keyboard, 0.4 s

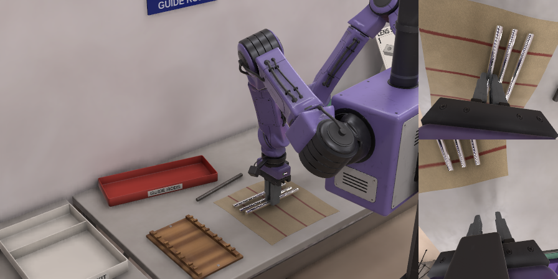R 298 954 1692, 0 100 0, -59 0 81, 32. L 164 992 1522, 0 100 0, -59 0 81, 12. Base. Camera 1815, -1 46 89, 100 2 0

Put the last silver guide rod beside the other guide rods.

L> f5 x5
